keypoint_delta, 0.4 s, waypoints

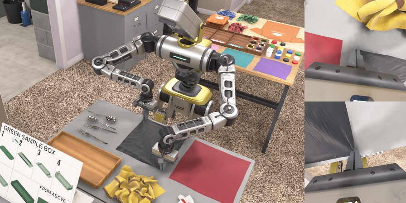R 16 1115 1362, 0 100 0, -86 0 52, 2. L 105 1111 988, -1 100 1, -87 -2 49, 2. Base. Camera 1952, 3 59 80, 100 -5 0

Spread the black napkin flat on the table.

R500500500496501503503501498 L501501491504499498496499501 B500500500
